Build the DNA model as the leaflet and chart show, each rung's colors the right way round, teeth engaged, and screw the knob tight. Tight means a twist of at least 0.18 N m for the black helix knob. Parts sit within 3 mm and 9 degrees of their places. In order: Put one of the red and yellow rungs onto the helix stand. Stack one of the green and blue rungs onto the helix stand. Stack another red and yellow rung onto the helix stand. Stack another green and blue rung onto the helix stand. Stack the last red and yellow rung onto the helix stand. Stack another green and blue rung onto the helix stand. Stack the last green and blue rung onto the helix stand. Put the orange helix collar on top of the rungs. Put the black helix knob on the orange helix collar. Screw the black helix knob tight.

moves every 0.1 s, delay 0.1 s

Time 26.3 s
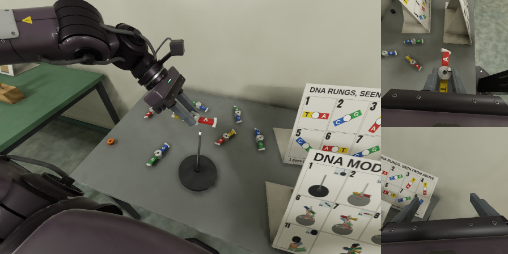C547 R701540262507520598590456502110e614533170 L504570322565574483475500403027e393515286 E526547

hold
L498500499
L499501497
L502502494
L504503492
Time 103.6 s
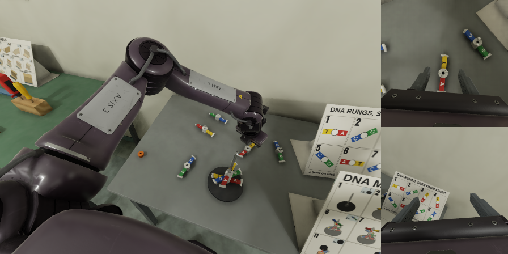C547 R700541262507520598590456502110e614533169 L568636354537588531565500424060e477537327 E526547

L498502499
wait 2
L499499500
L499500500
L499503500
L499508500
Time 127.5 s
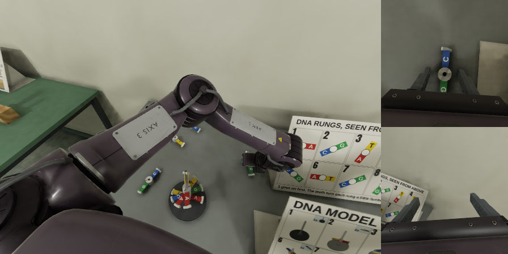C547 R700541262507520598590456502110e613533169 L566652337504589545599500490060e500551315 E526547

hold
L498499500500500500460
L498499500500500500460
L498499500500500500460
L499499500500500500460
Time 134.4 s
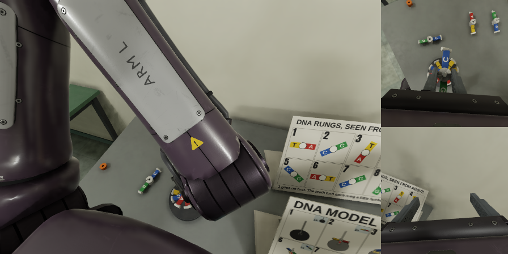C547 R700541263507520598590456502110e614533170 L497604299471589535577500564027e466491300 E526547

L498505499
L499505500
L499505500
L499505500
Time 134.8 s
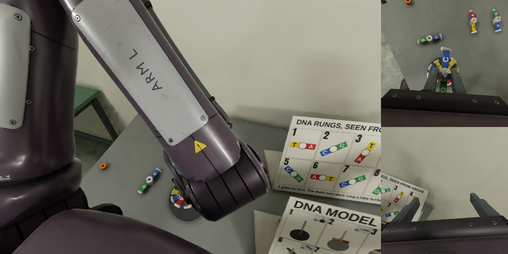C547 R700541263507520598590456502110e614533170 L497606299471589535577500564027e468492301 E526547

L498505499
L498505499
L499506499
L499506499e507501498
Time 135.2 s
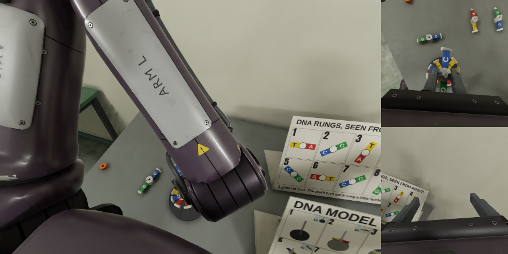C547 R700541263507520598590456502110e614533170 L497608299471589535577500564027e470494301 E526547

L498505500
L498504499
L499505499
L499506499
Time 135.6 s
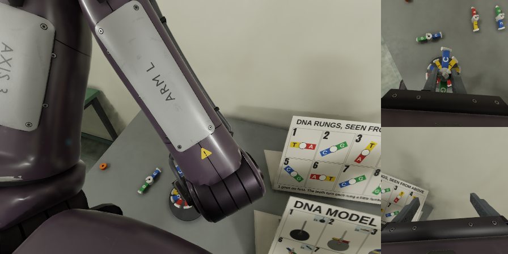C547 R700541263507520598590456502110e614533170 L496611299471589535577500564027e472494301 E526547

L499505499
L498505499
L498506499
L499506499
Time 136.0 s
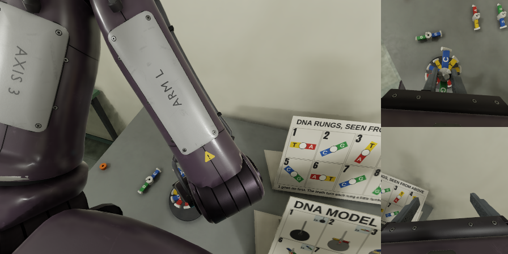C547 R700541263507520598590456502110e614533169 L496613299471589535577500564027e474496302 E526547

L499505499
L499505499
L499505499
L499505499
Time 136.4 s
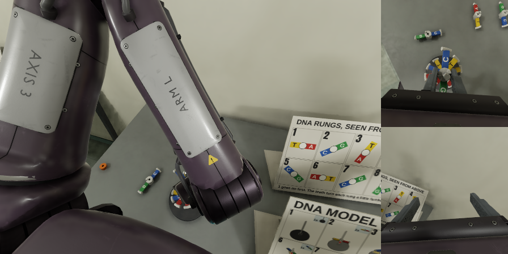C547 R700541263507520598590456502110e614533169 L497616299471589535577500564027e477497303 E526547

L499505499
L499505499
L499506499
L499506499
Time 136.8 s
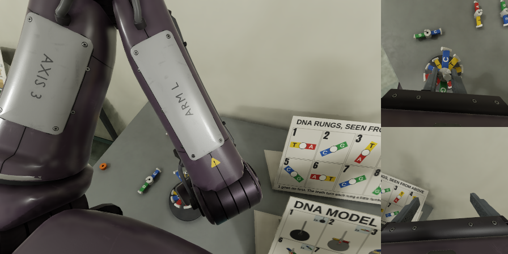C547 R700541262507520598590456502110e614533169 L497619299471589535577500564027e479499303 E526547

L499504499
L499502500
L498502500
L498502500
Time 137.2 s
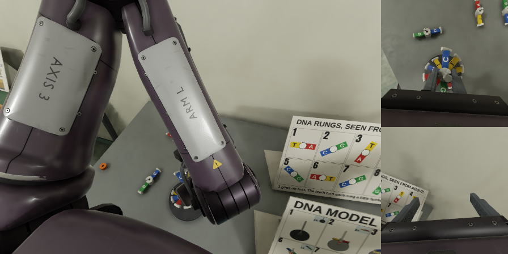C547 R700541263507520598590456502110e614533169 L497620299471589535577500564027e480500304 E526547

hold
L499501500
hold
L499501499
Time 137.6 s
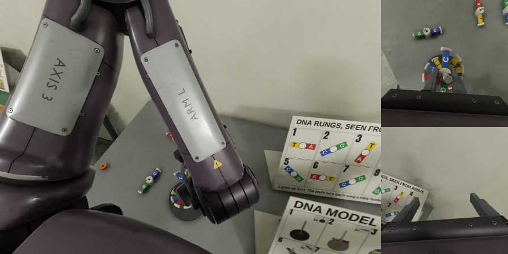C547 R700541263507520598590456502110e614533170 L497621299471589535577500564027e481501304 E526547

hold
hold
L498500500
L498501500
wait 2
L499501500500500500533
hold
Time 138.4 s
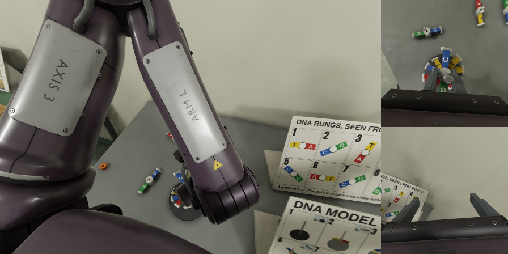C547 R700541263507520598590456502110e614533170 L496622299471589535577500564027e481501305 E526547

hold
hold
hold
hold
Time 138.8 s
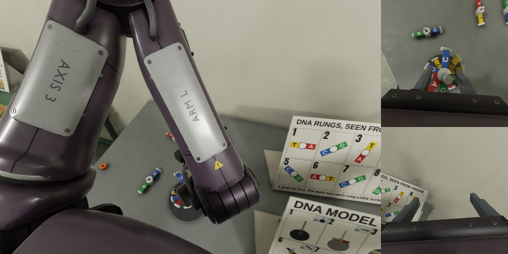C547 R700541263507520598590456502110e614533170 L496622299471589535577500564059e482501305 E526547

L498497499
L498490499
L499481499
L499472499e479482491
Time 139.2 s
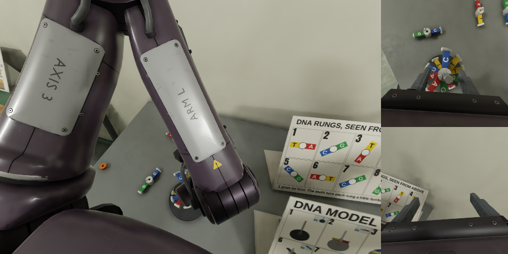C547 R700541263507520598590456502110e614533169 L496620299471589535577500564060e480500304 E526547

L499465500e474479488
L499462500e472481488
L499464500e473484488
L499469500
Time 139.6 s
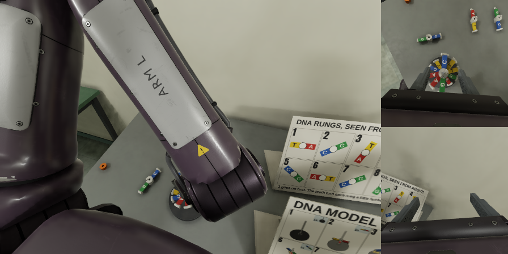C547 R700541263507520598590456502110e614533170 L497606299471589535577500564060e468492300 E526547

L499475500
L498481500
L498487499
hold
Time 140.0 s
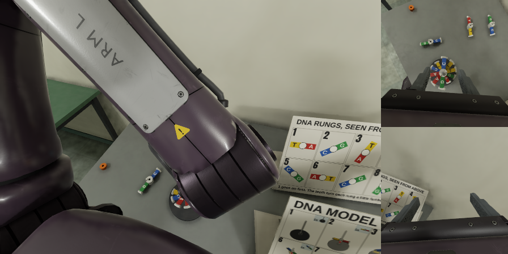C547 R700541263507520598590456502110e614533170 L497594299471589535577500564060e459488296 E526547

hold
hold
L497498508
L495497519
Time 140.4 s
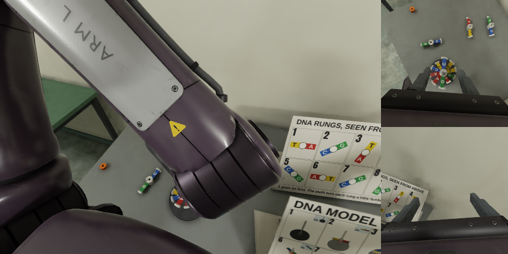C547 R700541263507520598590456502110e614533170 L497593299471589535577500564060e458487296 E526547

L492497530
L490498537e486502504
L489499541e487502505
L489500541e489504507
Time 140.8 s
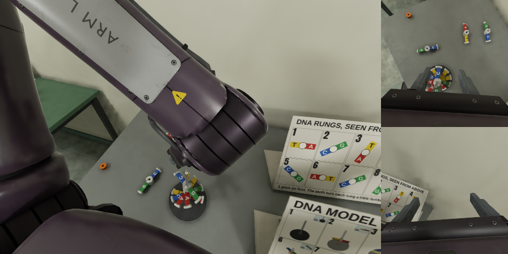C547 R700541263507520598590456502110e614533170 L494592311471589534577500564060e453488297 E526547

L489504540501499500500e493506509
L488508539501498500500
L488512539501497500500
L488515538501497500500
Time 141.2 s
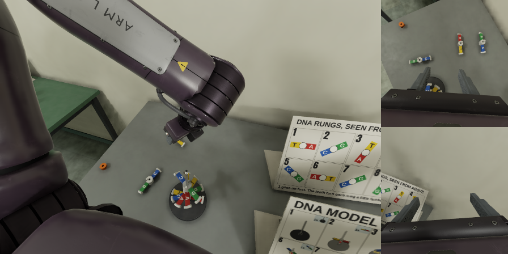C547 R701541262507520598590456502110e614533170 L490594329470589534576500565060e448491301 E526547

L488518536501497500500
L489520534501496499500
L490522533501496499500
L491525533501496500500e504523523
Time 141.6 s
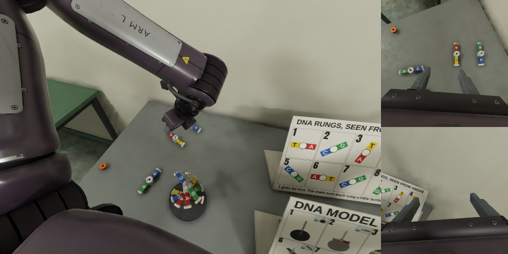C547 R701541262507520598590456502110e614533169 L485602345468589533572500570060e448496308 E526547

L492527531500497500500e503528526
L493530529500497500500e501531525
L494533525e503532523
L494535522501498499500e503533521
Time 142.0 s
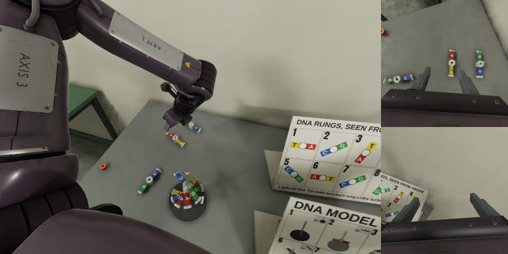C547 R701541262507520598590456502110e614533169 L482614359466589531568501573060e449508318 E526547

L496536518501498499500e504533519
L497537515500498500500e504536518
L498533512e503535515
L498528509501499499500e501530511
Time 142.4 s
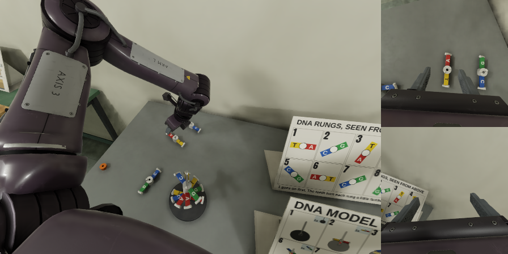C547 R701541262507520598590456502110e614533169 L480630367465589530566501575060e450523327 E526547

L499521505501499499500e501522507
L499514502e502515504
L499507501e502508502
Le502504501
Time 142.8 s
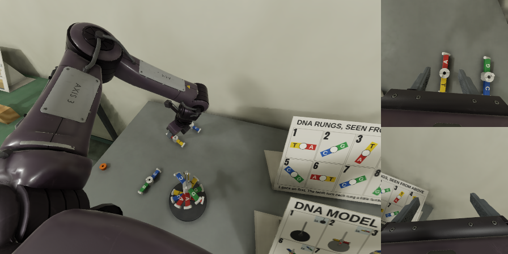C547 R701541262507520598590456502110e614533169 L480640370465589529565500576060e449532330 E526547

hold
hold
L499504499
L499510499
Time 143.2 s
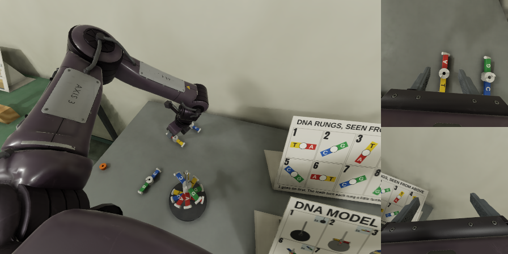C547 R701541262507520598590456502110e614533169 L480640370465589530565500576060e449533330 E526547

L499515499500501500500e502513503
L499519500e500520504
L499518500e501520504
L499515499e502517503
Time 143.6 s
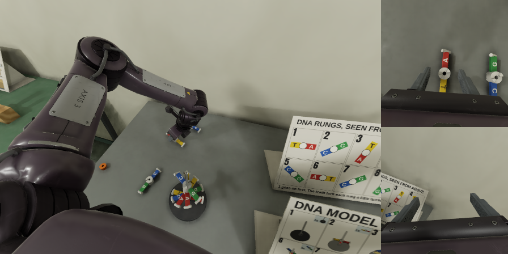C547 R701541262507520598590456502110e614533169 L480648370465589530565500576060e449538331 E526547

L499510499e501513502
L499508499500501500500e500511501
hold
hold
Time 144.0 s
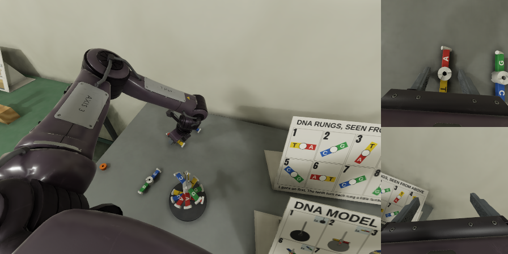C547 R701541262507520598590456502110e614533169 L480652370465589530566500575060e449544332 E526547

hold
L498500499500500499460
L498500499500500499460
L499500500500500500460
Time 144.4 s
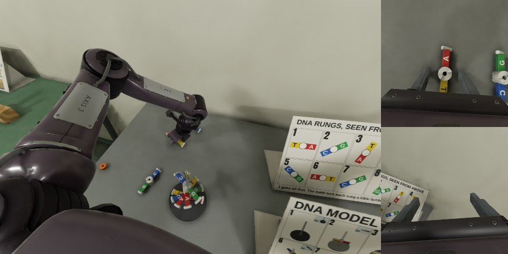C547 R701541262507520598590456502110e614533169 L480652370466589530566500575060e448544332 E526547

hold
L499500499500500500460
L499499499500500500461
hold
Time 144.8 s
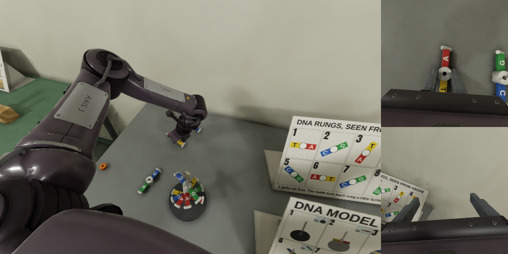C547 R701541262507520598590456502110e614533169 L480652370466589530566500575027e449544332 E526547

hold
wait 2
L499490500
L499479500
L499468499
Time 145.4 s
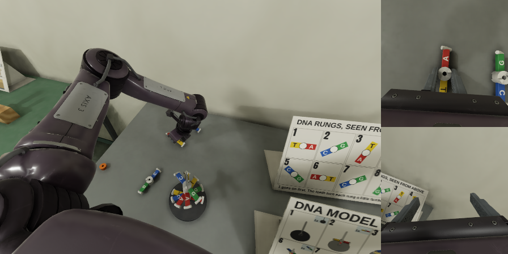C547 R701541262507520598590456502110e614533169 L480651370466589530566500575027e448544332 E526547

L499460498
L501456494500498500500e496476495
L503457488500497500500e504467492
L505459483500495500500e512461489
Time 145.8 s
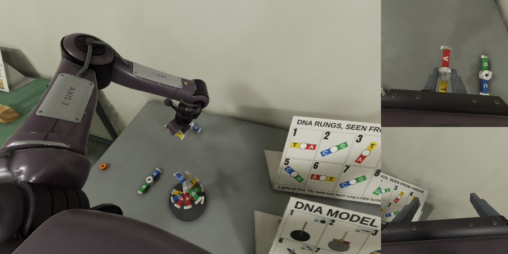C547 R701541262507520598590456502110e614533169 L481635369466589530565500576027e444535330 E526547

L506461479500494500500e516460486
L507463475500493501500e519459482
L507465472500493501500e519462480
L507466471499492500500e516465479
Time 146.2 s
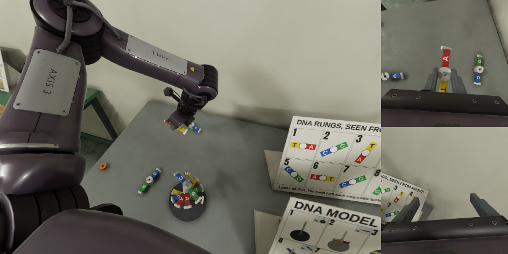C547 R701541262507520598590456502110e614533169 L484617360463589528559499581027e449517324 E526547

L506467470499492500500e515465475
L505468469499493500500e513467473
L505468467500493500500e511470471
L505471466500492500500e508476474
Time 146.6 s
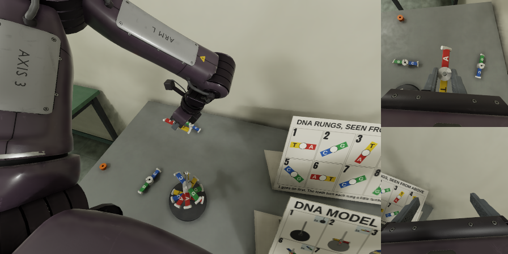C547 R700541262507520598590456502110e614533169 L487603347460589523550500587027e454501313 E526547

L505474465499492500500e508478474
L505477462499492500500e506482477
L506481459499492500500e506484478
L507488457499492500500e508487480
